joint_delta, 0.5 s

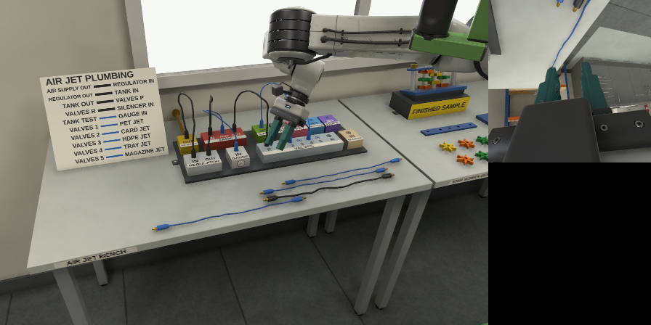R joints -21 90 119 96 -70 -95 24, 766 -44 171, 15 59 -80, -97 24 0, 29. Torso joints 545. Base. Camera 419 825 755, 37 -73 -57, -88 -47 2

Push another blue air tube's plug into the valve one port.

R594397665512768519496500 T499 B500500500
